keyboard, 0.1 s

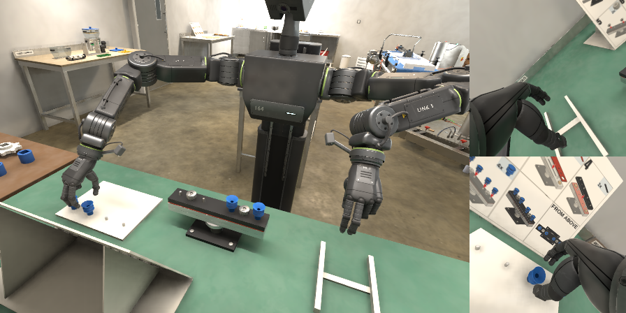R -394 471 552, 0 100 0, -48 0 -87, 45, tips 13 11 104, 20 68 105, 5 68 105, -8 34 55, -18 33 50. L 255 368 403, 0 100 0, 32 0 95, 66, tips 12 0 105, 20 -78 106, 5 -79 105, -8 -34 55, -18 -33 50. Base. Camera 537, 2 50 87, 100 -5 0

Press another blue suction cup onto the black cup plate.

R> f5 x1 L> x1
